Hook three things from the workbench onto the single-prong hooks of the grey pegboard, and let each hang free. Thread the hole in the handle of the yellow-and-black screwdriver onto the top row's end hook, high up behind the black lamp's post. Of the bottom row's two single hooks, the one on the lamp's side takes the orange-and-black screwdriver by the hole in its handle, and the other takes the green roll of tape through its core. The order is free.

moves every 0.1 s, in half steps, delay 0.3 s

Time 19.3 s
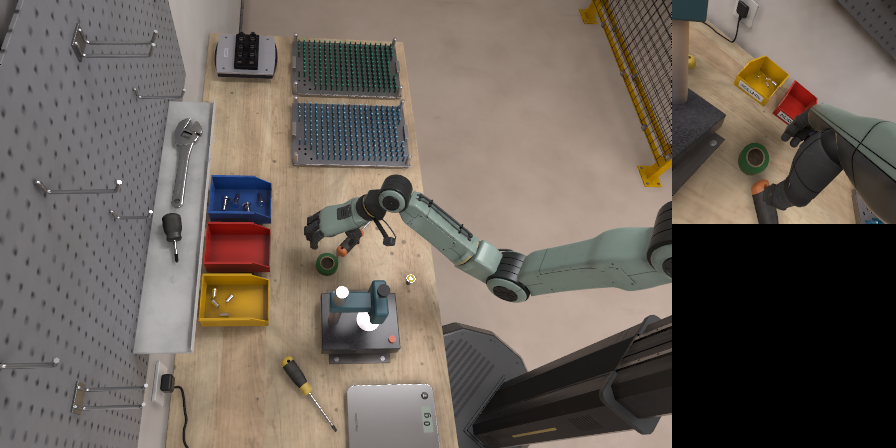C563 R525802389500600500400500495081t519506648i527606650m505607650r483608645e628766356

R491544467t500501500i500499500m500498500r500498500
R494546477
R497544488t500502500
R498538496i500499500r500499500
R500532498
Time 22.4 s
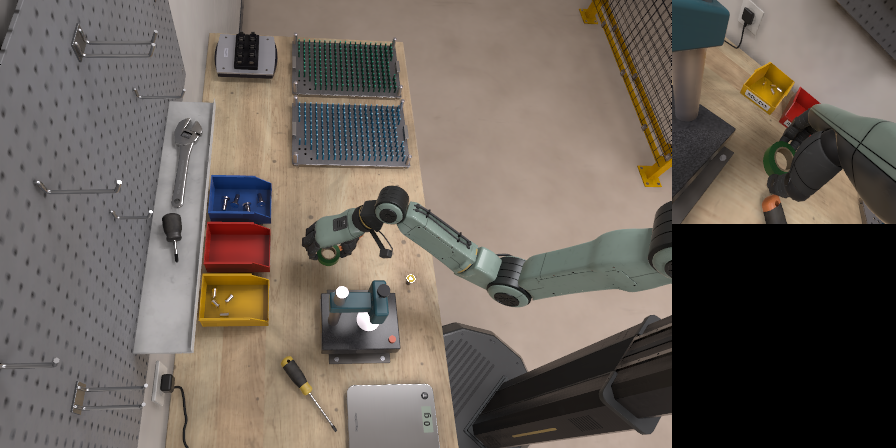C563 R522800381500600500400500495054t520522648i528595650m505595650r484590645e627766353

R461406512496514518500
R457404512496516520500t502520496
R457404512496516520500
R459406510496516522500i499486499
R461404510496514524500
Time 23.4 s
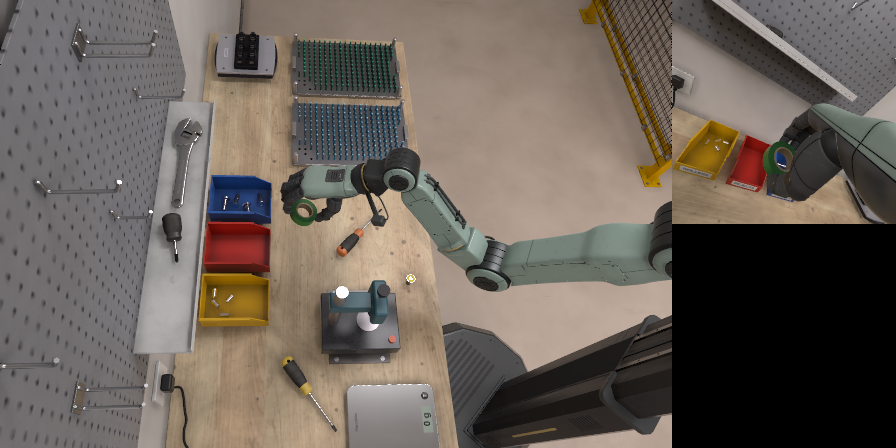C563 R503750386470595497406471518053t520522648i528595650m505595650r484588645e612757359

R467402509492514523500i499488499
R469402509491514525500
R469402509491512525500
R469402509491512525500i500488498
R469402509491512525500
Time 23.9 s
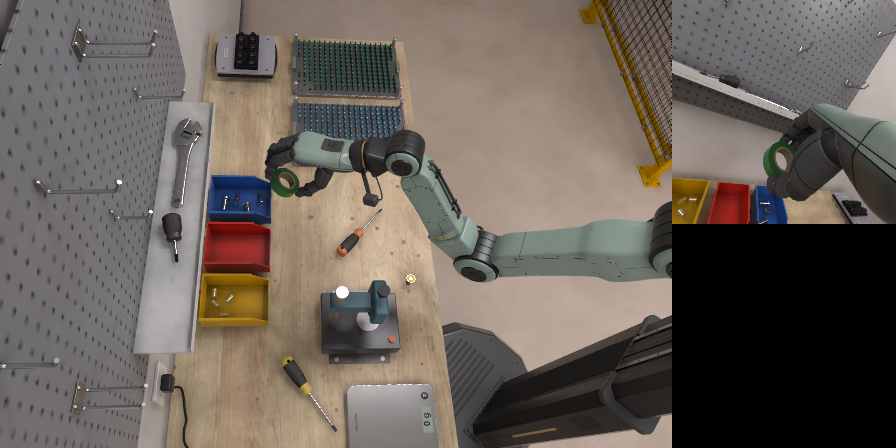C563 R493723388450586495418454534054t520522649i527595650m504594650r484588645e603750362

R471402509491512525500
R471402509491512525500
R469406509491512525500
R467414507492510523500
R466426502492508519500
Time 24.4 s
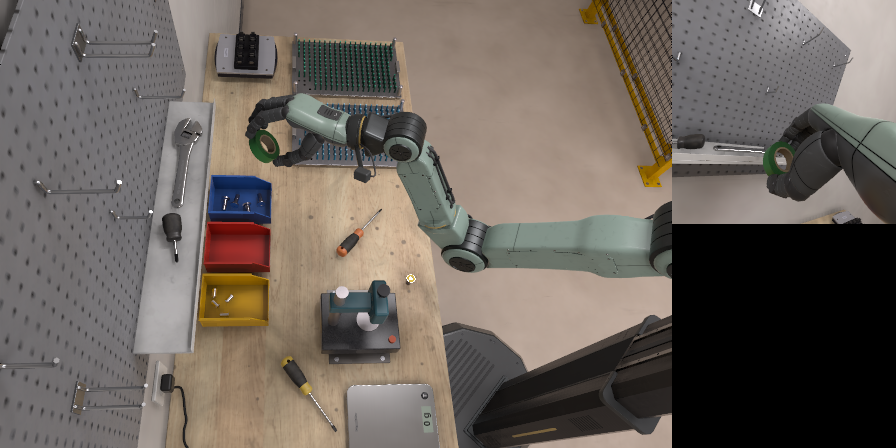C563 R482692391429570495437439548054t520522649i528595650m504594650r484588645e591740364

R466440502495508514500
R468452501495506512500
R472462499495504508500
R484480498
R496494500500502502500
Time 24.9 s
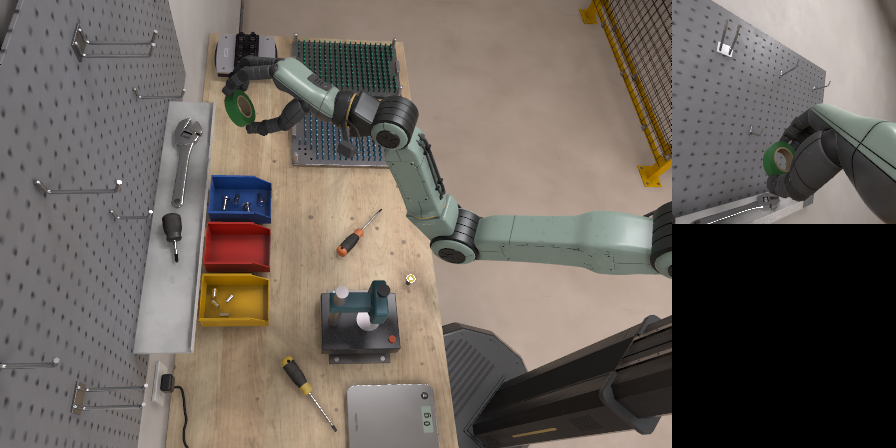C563 R472671392418557497452434558054t520522649i528595650m504594650r484588645e583730364

hold
hold
R492496499492504503500
R480490500483508506500
R470486497479512508500
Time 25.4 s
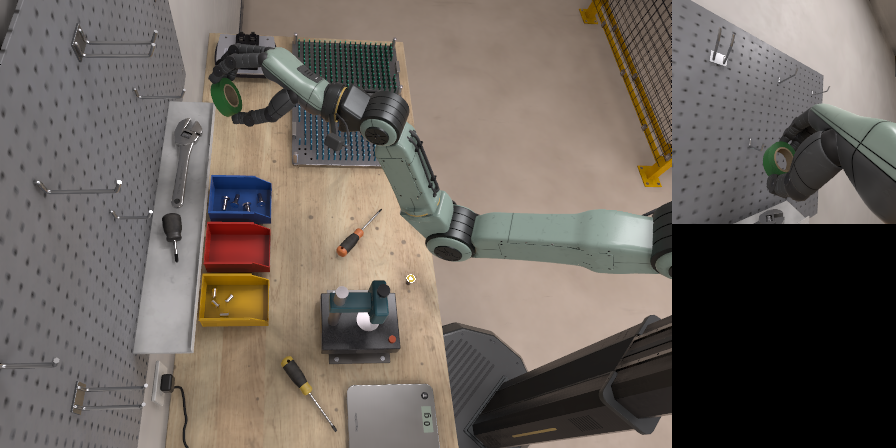C563 R469668392416555497455434560054t520522649i528595650m504594650r484588645e581728363

R466484496475514507500
R462486496471516509500
R460486496469516511500
R458500496471516511500t500518497m501494499
R460512498472514513500
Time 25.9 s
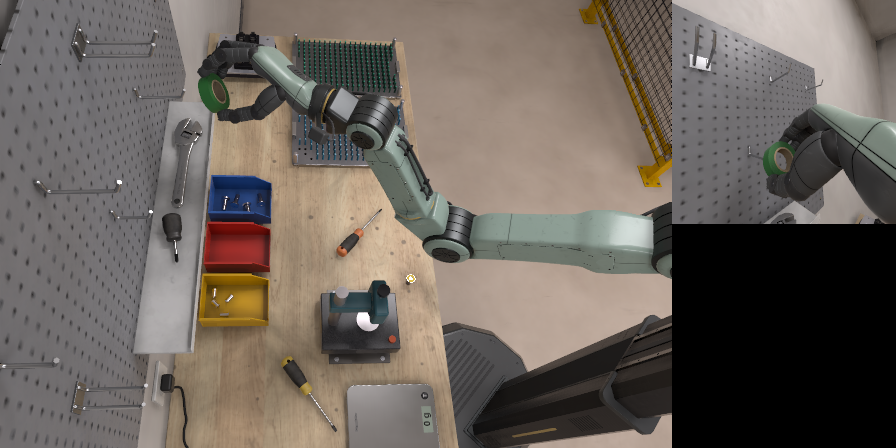C563 R463665392413550496463442573054t520522649i528595650m504594650r484588645e578724360

R464522498474512517500
R468524499476510522500
R472526499479506524500
R476524499483504524500
R480522500484504522500
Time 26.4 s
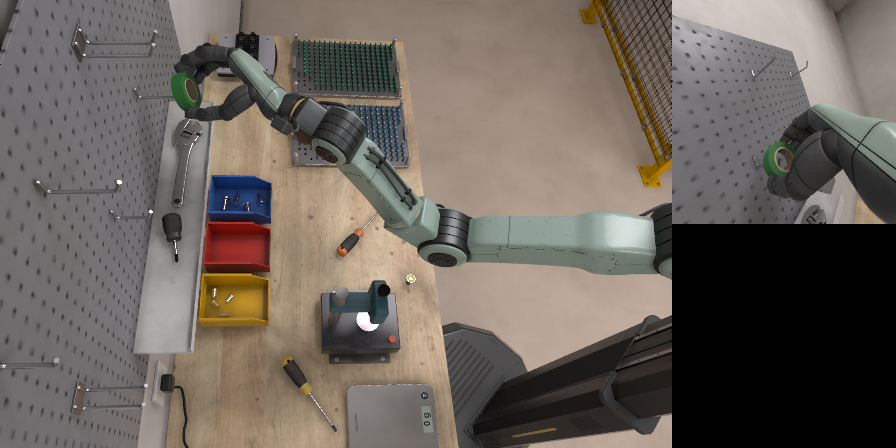C563 R451666391407535495482464591054t520522649i528595650m505595650r484588645e573719355

R480520500486504521500
R482516500488504519500
R486512499488502515500t501514498i499491499m501495499
R494506497t500505500i500497500m500498500
R498502500t500499500i500501500m500501500
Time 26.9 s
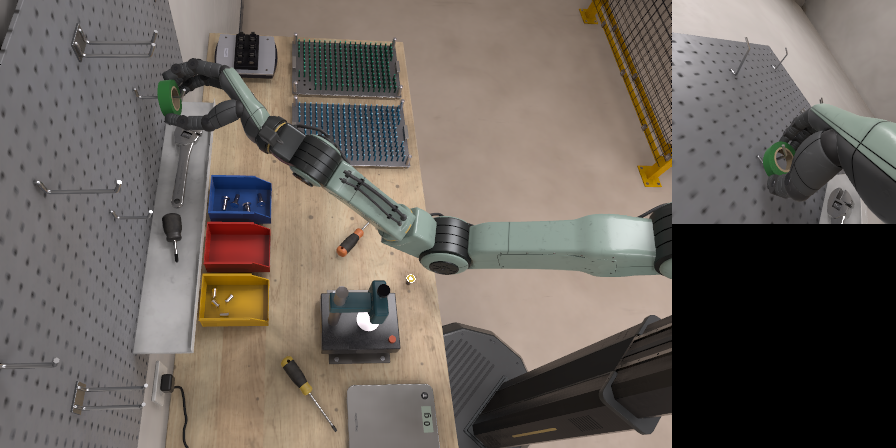C563 R444671391401514495492476597054t519522649i528595650m505595650r484588645e574722352

Rr500501500
Ri500501500m500501500r500502500
Rt500500499i500501500m500501500
Rt500498500i500503500m500503500r500504500
Rt500491500i500507500m500507500r500509500
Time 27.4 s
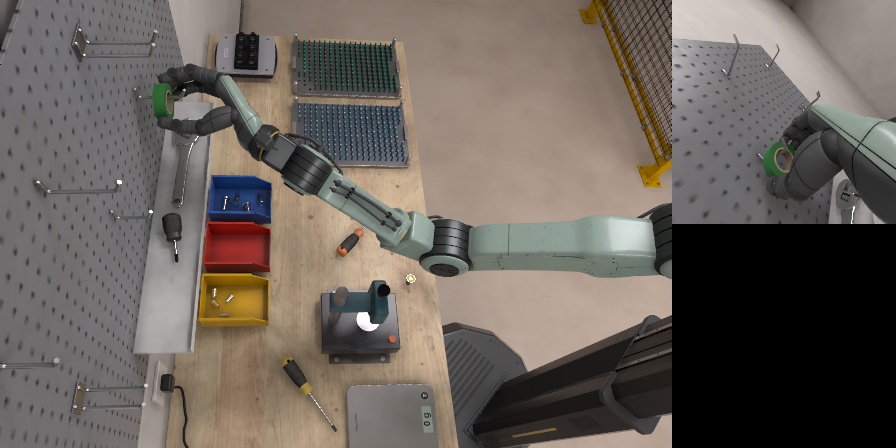C563 R443672390401509495493479598057t519520649i528596650m505596650r484588645e574722352

Rt500488500i499509500m500509500r500514500
R502500500t500492500i499505500m500505500
Ri500501500
Ri500499500m500499500
hold
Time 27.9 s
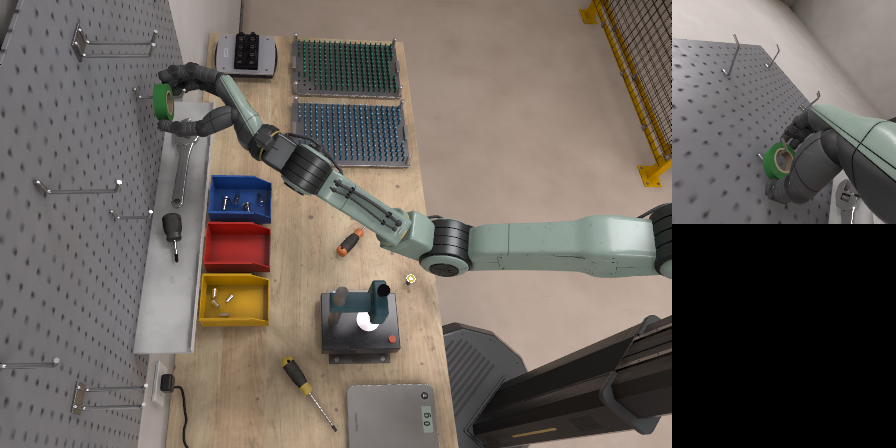C563 R443672390401509495493479598075t519510648i527605650m505604650r483601646e574722352

Ri500499500
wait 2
R528500501t500498500i500501500m501501500r500502500
R558500502
R582500505i500502500m500502500
R594500506i500501500m500501500
R596518508502498496500
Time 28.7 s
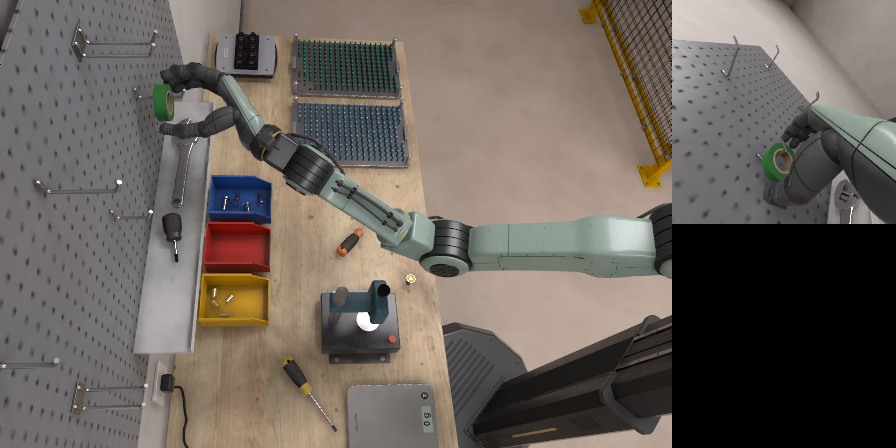C563 R445672390401509495493479598077t519508649i527604650m505604650r483605645e576724352

R590538509503496488500t500502500i500499500m500498500r500498500
R573560512506494481500t500504500m500499500
R557578512509492475500t501510500i500496500m500497499r500498500
R551586513509492473500t500501500i500498500m500498500
R551586513511492473500t500505500i500497500m500497500r500498500
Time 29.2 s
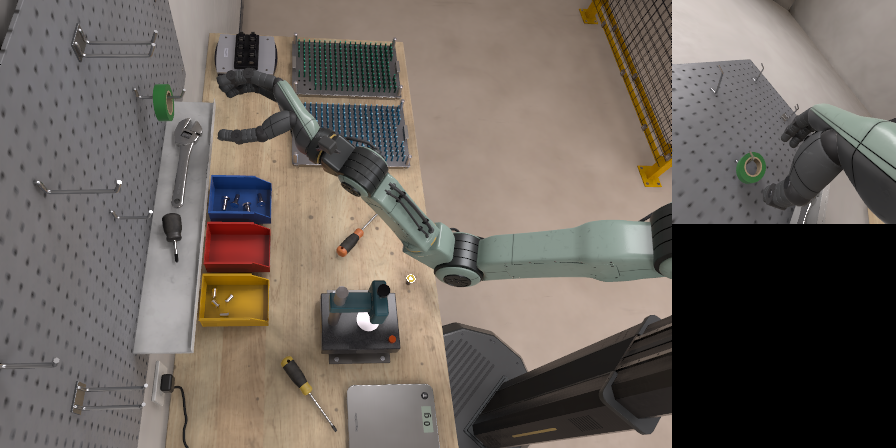C563 R471678392401515494490478597078t519508649i527605650m505605650r483605645e591743354

R549586513511490471500t500498500i500499500m500499500
R549586513511490471500t500499500m500499500
R549586513511490471500i500499500m500499500r500498500
R549586515509490471500t500501500m500498500
R551584515509490473500t500503500m500499500r500498500
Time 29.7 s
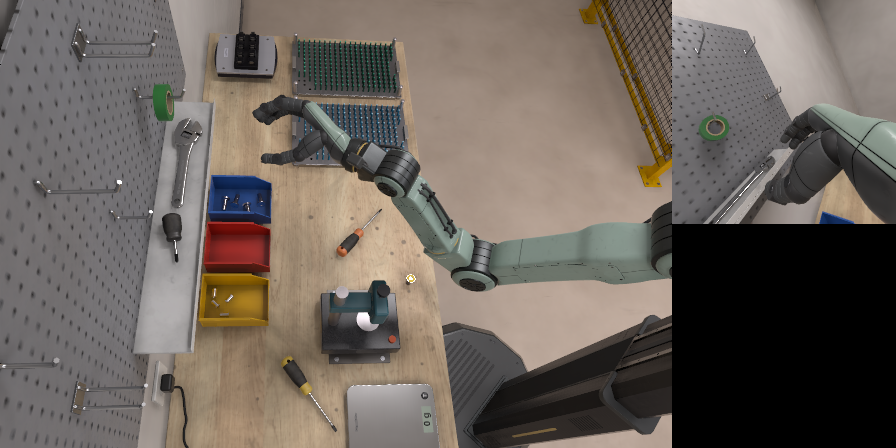C563 R484700395408538490478473594069t520514649i527601650m505602650r483603645e602752356

R551584513511488473500t500509500i500496500m500498500r500498500
R551582513511488473500t500501500i500497500
R553584514509488473500t500505500i500497500m500497500r500498500
R553582514507488473500t500497500i500499500m500498500
R555580514507490473500t500499500i500499500
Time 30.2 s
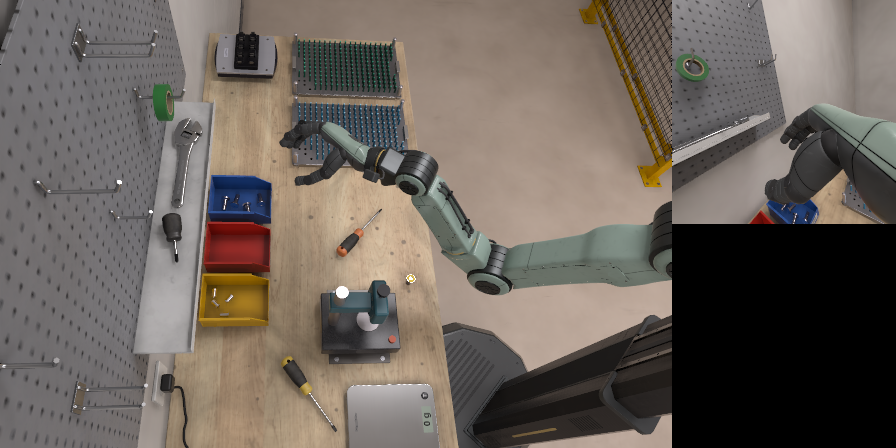C563 R500727399424564486460472587063t520517649i527599650m505599650r484600645e617761357

R555580512507488473500t500498500m500499500r500499500
R557582512507488475500i500498500m500498500r500498500
R557580512507488475500t500503500m500499500
R559580510505486474500t500501500m500499500
R561580510503486476500t500504500i500498500m500499500r500499500
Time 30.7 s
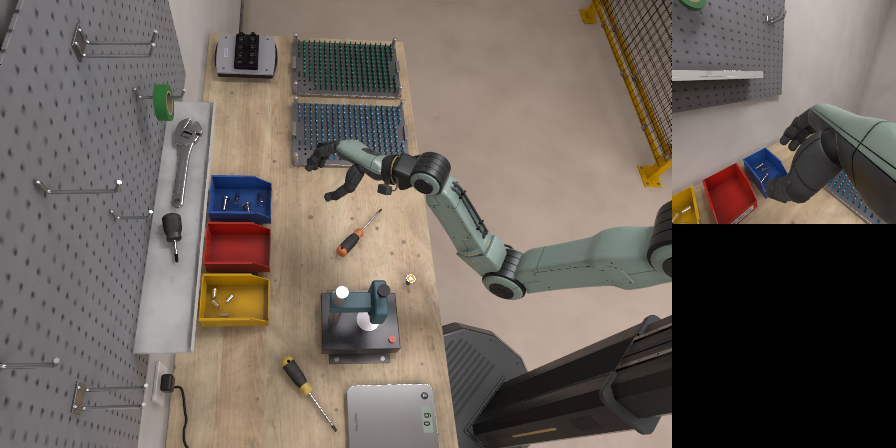C563 R516750403444581484444477580062t519516649i527597650m505597650r484598645e628766356

R561578508503488476500t500501500m500498500r500498500
R562576506503486476500t500502500i500498500m500499500
R564576505503486476500t500499500m500499500
R558576504500488480500t500499500m500499500r500499500
R548576501500490484500
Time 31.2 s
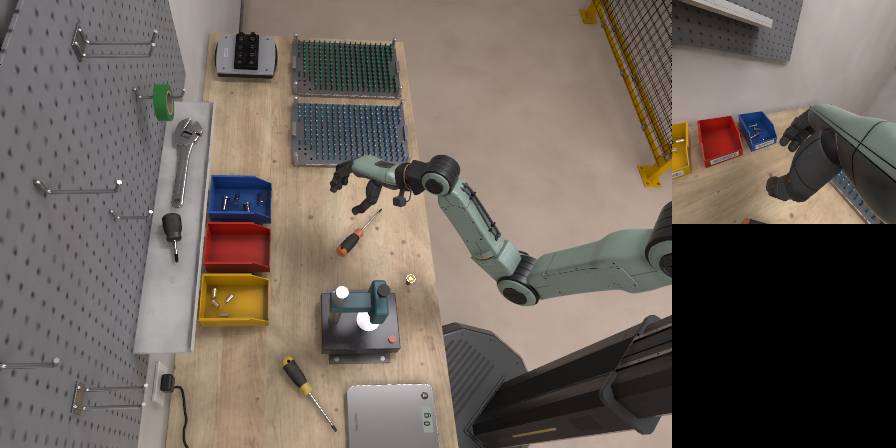C563 R532771405464591483432487572057t520519649i527594650m506595650r484596645e637769355

R534572502499492488500
R522564500501496492500
R512556499500498496500t500501500
R504544500
R500524500
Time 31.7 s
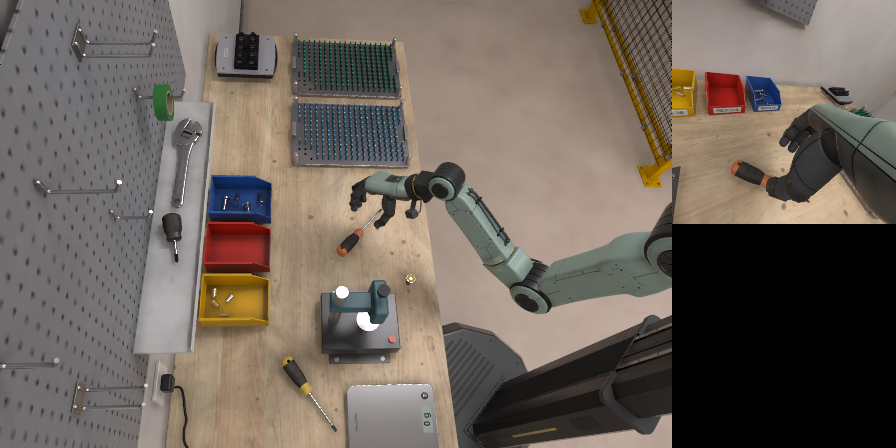C563 R547792406481596480423499564056t519518649i527593650m506594650r484594645e645771351

R500508500
hold
hold
R485512488
R468526477m500499500r500499500
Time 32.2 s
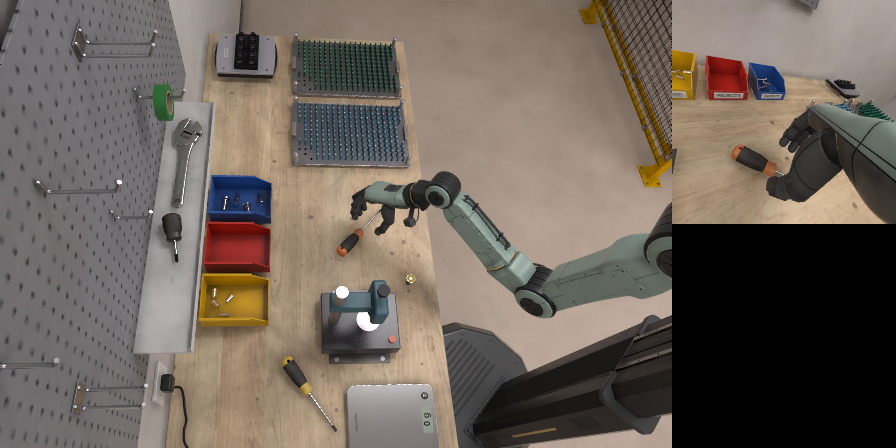C563 R548801406483597480423500563055t520519649i527593650m506594650r484594645e647772349

R461536472
R461542474t500501500i500499500m500498500r500498500
R472544479t500504500i500497500m500499500r500499500
R485544488t500501500i500498500m500499500r500499500
R494542495500500500500t500504500i500497500m500499500r500499500
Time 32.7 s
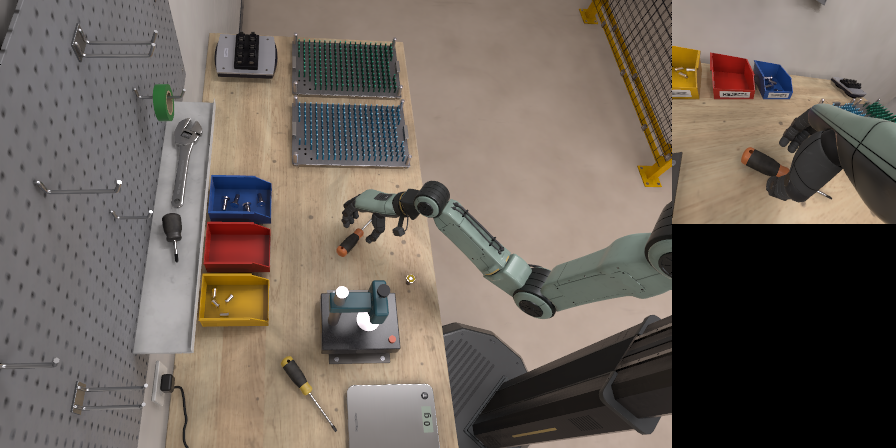C563 R541809401484597480423500563055t520519649i527593650m506592650r484593646e646771348

R498536498t500501500i500499500
R500520500r500499500
Rt500499500i500501500
R502506498
hold
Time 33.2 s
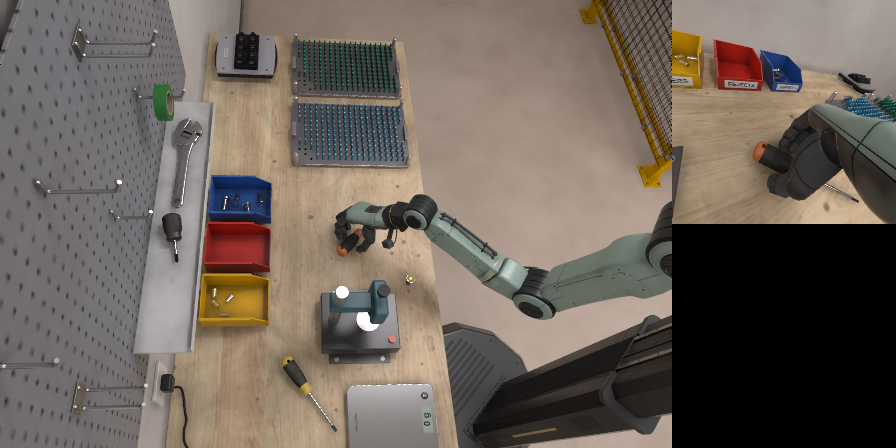C563 R538818399484597480423500563049t520523649i527590650m506591650r484591645e645771348

Rt500502500i500497500m500498500r500499500
R502502498t500503500i500498500m500499500r500497500
R502500498t501512498i500493499m500497499r500494500
Rt501524495i500487497m500493498r500493500
Rt503534490i500480495m500489498r500494500
Rt503530489i500482495m500490498r500496500
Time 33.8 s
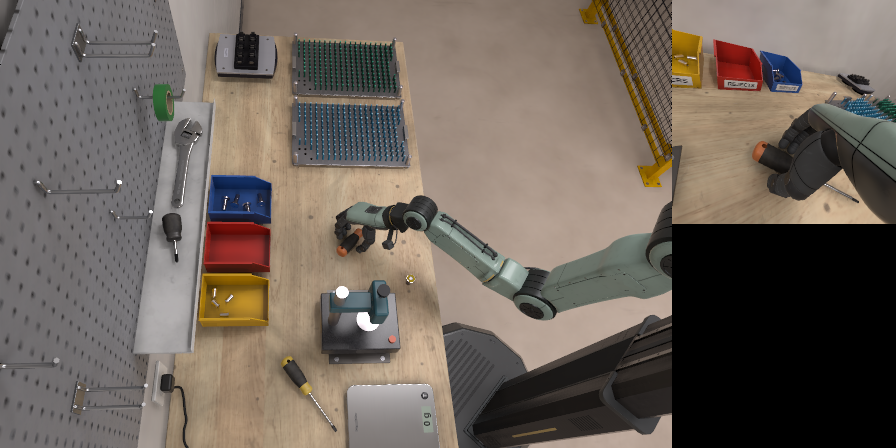C563 R539818399484597481423499563047t520523649i527589650m506590650r484591645e646771348

R500496500t504529489i499478494m500491498r500496500
R500478500i499477493m500490497r500495500
R500458500t504529489i499476493
R500442500t504531488m500490498r500496499
R500436500r500496499
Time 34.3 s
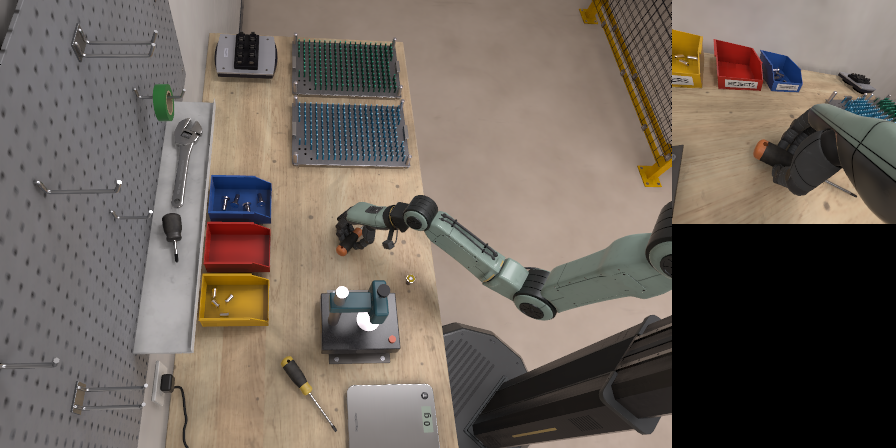C563 R539818399484597480423500563026t520538646i528583649m505583648r484582645e646771348

R498442500
R498456500
R500476500
R500492500
hold
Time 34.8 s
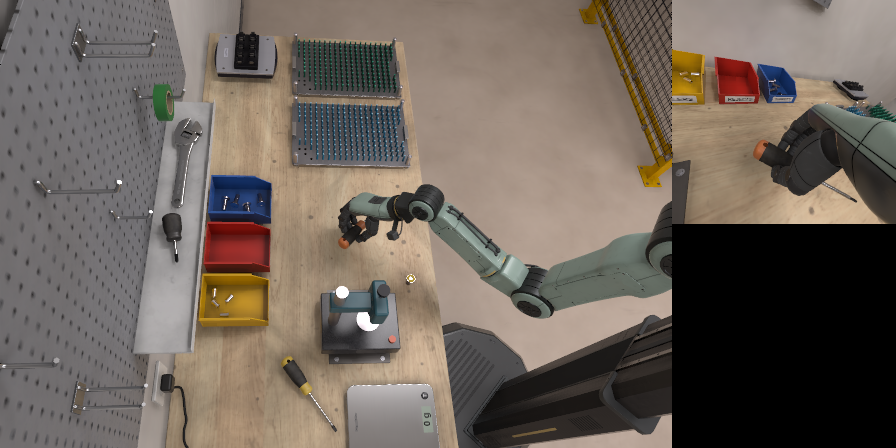C563 R539804399483597480423500564025t520536647i527581649m505580649r484579645e644771349

hold
R500474500
R496446500
R486426495502500500500
R473418487502502500500
